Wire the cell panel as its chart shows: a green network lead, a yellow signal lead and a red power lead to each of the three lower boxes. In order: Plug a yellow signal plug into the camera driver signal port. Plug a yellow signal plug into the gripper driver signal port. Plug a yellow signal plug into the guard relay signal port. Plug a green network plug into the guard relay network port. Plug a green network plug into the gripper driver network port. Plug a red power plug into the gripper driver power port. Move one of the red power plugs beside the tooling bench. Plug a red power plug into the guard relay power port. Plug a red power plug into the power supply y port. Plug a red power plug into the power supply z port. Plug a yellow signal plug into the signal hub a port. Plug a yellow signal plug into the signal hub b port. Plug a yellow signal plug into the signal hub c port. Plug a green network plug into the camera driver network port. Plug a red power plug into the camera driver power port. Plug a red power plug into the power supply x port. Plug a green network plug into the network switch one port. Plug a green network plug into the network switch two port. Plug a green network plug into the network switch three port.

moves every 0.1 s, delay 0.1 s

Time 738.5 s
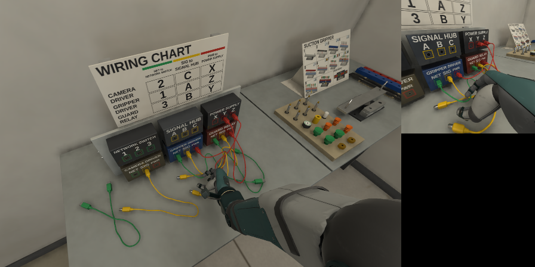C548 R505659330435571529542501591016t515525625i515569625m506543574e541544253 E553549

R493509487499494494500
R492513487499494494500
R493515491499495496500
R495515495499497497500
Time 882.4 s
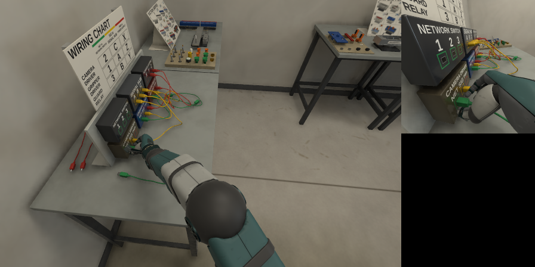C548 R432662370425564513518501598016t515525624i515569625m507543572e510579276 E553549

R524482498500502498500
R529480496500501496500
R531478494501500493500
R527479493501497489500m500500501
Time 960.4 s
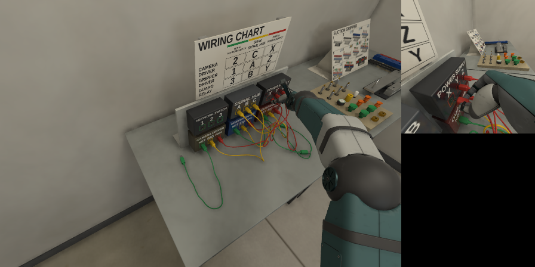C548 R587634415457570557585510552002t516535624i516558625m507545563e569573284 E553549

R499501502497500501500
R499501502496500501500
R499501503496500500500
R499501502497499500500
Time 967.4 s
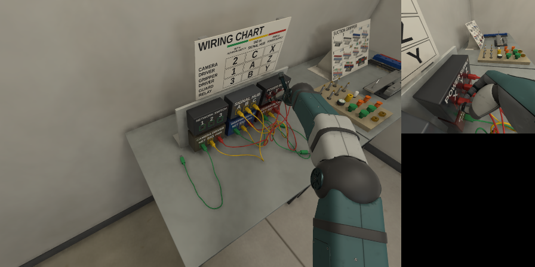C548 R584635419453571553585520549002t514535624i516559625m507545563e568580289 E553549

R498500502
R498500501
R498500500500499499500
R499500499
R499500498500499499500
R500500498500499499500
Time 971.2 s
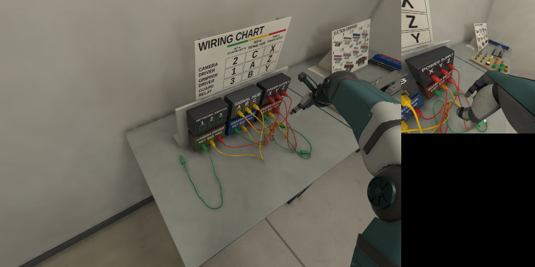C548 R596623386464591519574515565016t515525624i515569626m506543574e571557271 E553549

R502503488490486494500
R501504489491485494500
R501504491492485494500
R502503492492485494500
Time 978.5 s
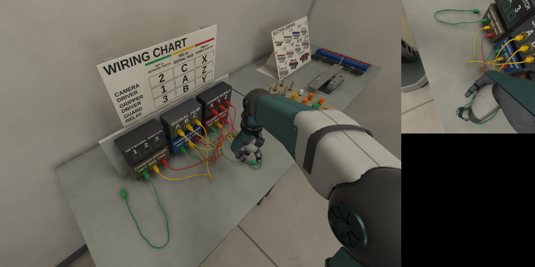C548 R546639339556580478425560529016t515525624i515569626m506543574e548549263 E553549

R474500489500498500500 B519500487
R474500489500498500500 B518500487
R474500488500497500500 B518500487
R473500488500497500500 B518500487
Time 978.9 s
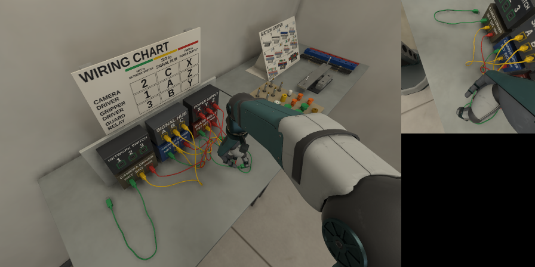C548 R535639334557580480425560526016t515525624i515569626m506543574e544547259 E553549

R474500488500497500500 B518500487
R475500488 B518500487
R475500487500498500500 B518500487
R475500488500497500500 B518500487
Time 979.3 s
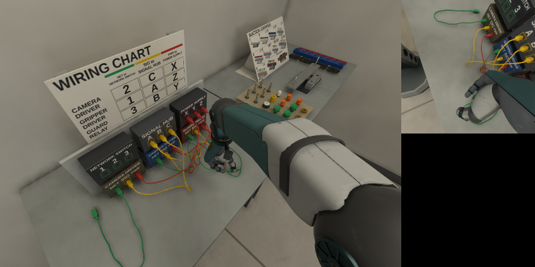C548 R524639329558580483424560524016t515525624i515569626m506543574e540546257 E553549

R475500488 B517500488
R475499487500498500500 B517500488
R476499487500497500500 B516500488
R477500488 B516500488
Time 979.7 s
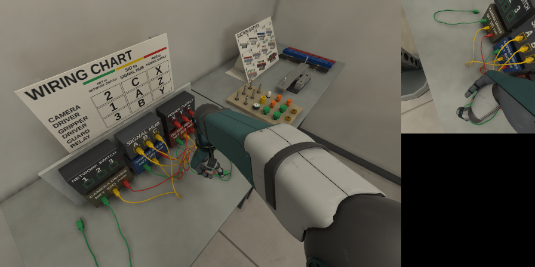C548 R514639324558580485423560521016t515525624i515569626m506543574e537545254 E553549

R478501488500498500500 B516500489
R478500487500498500500 B516500489
R479500488500498500500 B515500489
R480500488500498500500 B514500490
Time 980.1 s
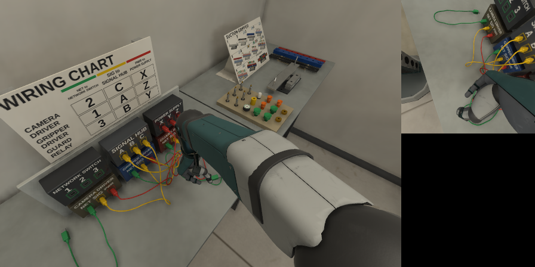C548 R504639319559580487422560518016t515525624i515569626m506543574e534544252 E553549

R481500488500498500500 B514500491
R481500488500498500500 B514500491
R482500489500498500500 B513500491
R483500490500498500500 B512500491
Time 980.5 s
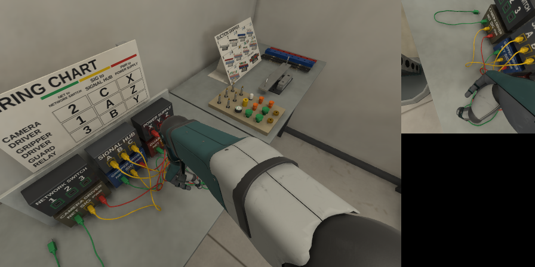C548 R496639314559580489422560516016t515525624i515569626m506543574e531544250 E553549

R484499490500498500500 B511500492
R485499490500498500500 B511500492
R486500490500498500500 B510500493
R487500491 B510500494
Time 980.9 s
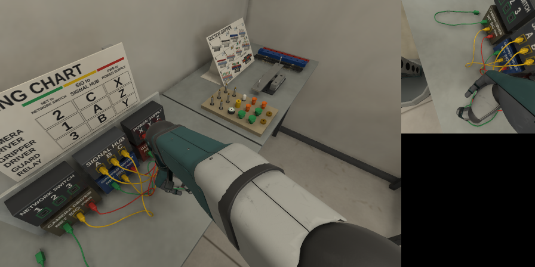C548 R489639310559580490421560513016t515525624i515569626m506543574e529544248 E553549

R487500492500499500500 B509500494
R489500493500499500500 B508500494
R490500493500499500500 B507500495
R491500493500499500500 B506500496
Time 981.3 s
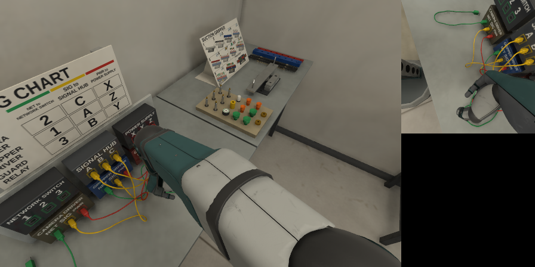C548 R484639307559580491421560512016t515525624i515569626m506543574e527544247 E553549

R492500494500499500500 B506500496
R493500495500499500500 B505500497
R494500495500499500500 B504500498
R495500496500499500500 B503500498
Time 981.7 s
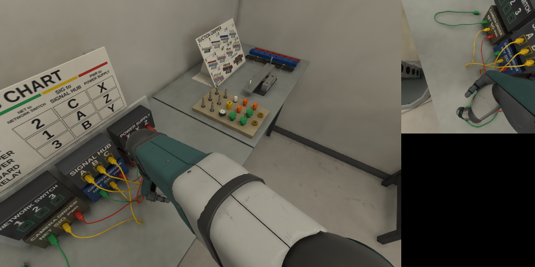C548 R481639305560580492421560511016t515525624i515569626m506543574e526545247 E553549

R496500497 B503500498
R498500498
R499500499
R502499502
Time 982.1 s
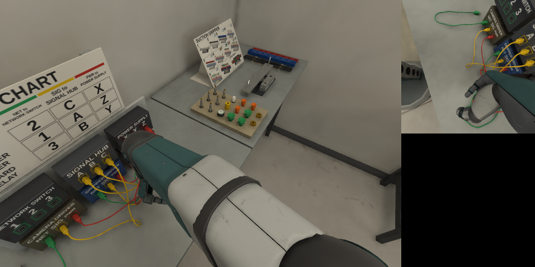C548 R480639303560580492421560510016t515525624i515569626m506543574e525545246 E553549

R504500503 B501500502
R503500501 B502500504
B504500505
R499499498500501500500 B505500506
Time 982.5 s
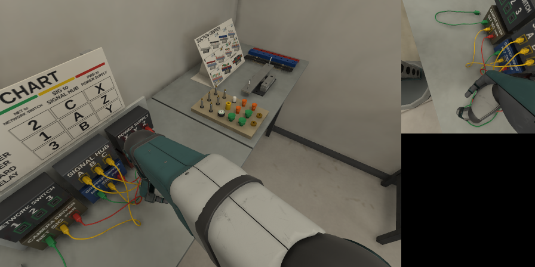C548 R481639304560580492421560510016t515525624i515569626m506543574e525545247 E553549

R499500499 B505500507
R499500499500501500500 B506500509
R499500498500502500500 B507500510
R500500498500502500500 B508500511
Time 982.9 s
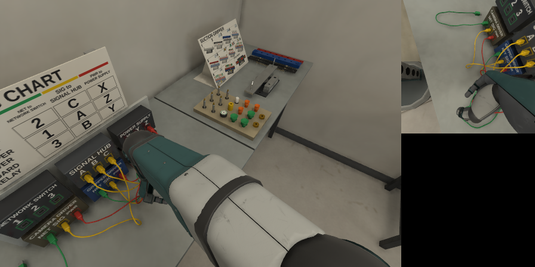C548 R480639304560580492421560511016t515525624i515569626m506543574e525545247 E553549

R501500499500502500500 B509500512
R500500499500502500500 B510500514
R500500499500503500500 B511500515
R500500498500503500500 B512500516
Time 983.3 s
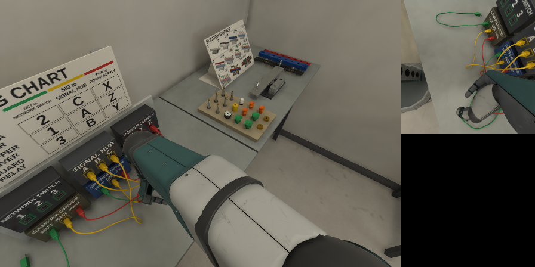C548 R480639303559580490421560514016t515525624i515569626m506543574e525544246 E553549

R501500498500503500500 B513500517
R501500499500503500500 B513500518
R501499499500503500500 B514500519
R501499499500503500500 B515500521
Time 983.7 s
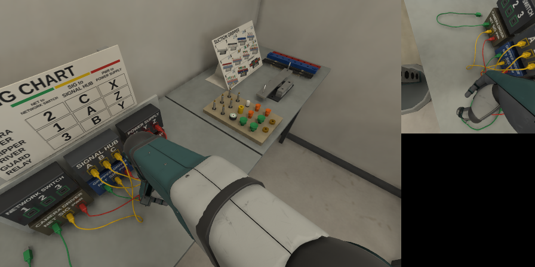C548 R480639302559580487422560517016t515525624i515569626m506543574e525544246 E553549

R502500499500504500500 B515500521
R502500499500504500500 B516500522
R502500499500504500500 B516500522
R503499499500505500500 B517500523
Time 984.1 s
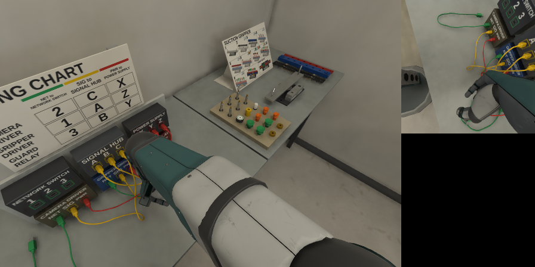C548 R481639302558580484423560521016t515525624i515569626m506543574e526544246 E553549

R503500499500505500500 B517500524
R503500498500505500500 B518500525
R503500498500504500500 B518500525
R503500499500505500500 B518500525
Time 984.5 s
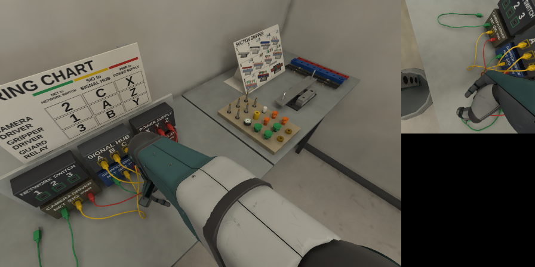C548 R482639301557580480425560527016t515525624i515569626m506543574e527543245 E553549

R503500500500505500500 B517500525
R503500499500505500500 B518500525
R504500499500505500500 B518500525
R504500499500505500500 B518500525
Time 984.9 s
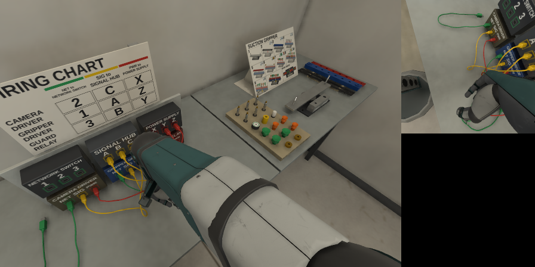C548 R483639301555580476427560532016t515525624i515569626m506543574e528543245 E553549

R504500499500505500500 B518500525
R503499498500505500500 B518500525
R504499499500505500500 B517500524
R504500500500505500500 B517500524
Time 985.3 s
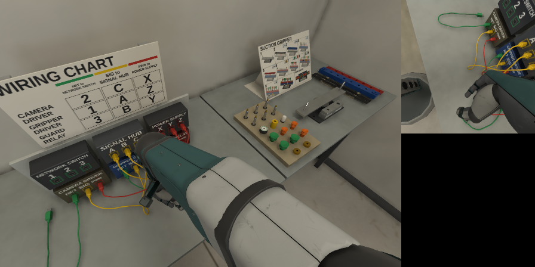C548 R485639300553580472430560537016t515525624i515569626m506543574e529542244 E553549

R504500500500505500500 B517500523
R504500500500505500500 B516500523
R504500499500504500500 B516500522
R503500499500504500500 B515500521
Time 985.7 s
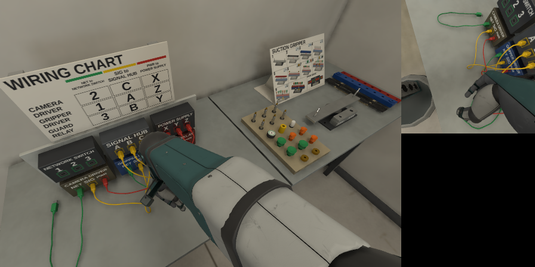C548 R486639300551580468432560542016t515525624i515569626m506543574e530542244 E553549

R504500499500504500500 B515500520
R504500499500505500500 B514500519
R504499499500505500500 B514500519
R504499500500504500500 B513500518
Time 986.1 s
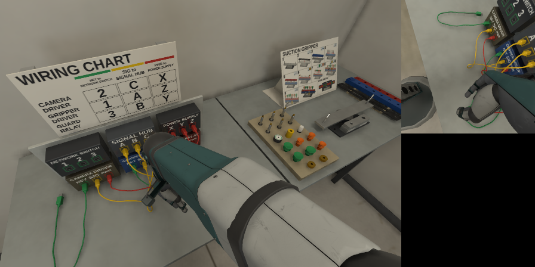C548 R488639299549580465435560547016t515525624i515569626m506543574e531541243 E553549

R504500500500503500500 B512500516
R504500500500503500500 B511500515
R504500500500503500500 B510500514
R504500500500503500500 B509500512
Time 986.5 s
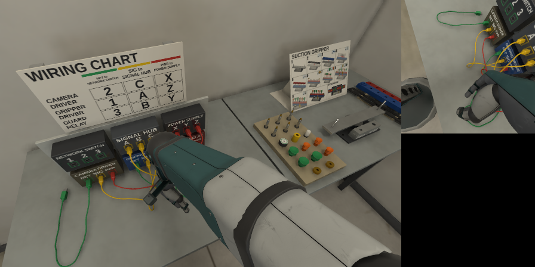C548 R489639299547580462438560550016t515525624i515569626m506543574e532541243 E553549

R503500501500503500500 B508500511
R503500501500503500500 B507500510
R503500500500503500500 B506500508
R503500500 B505500506
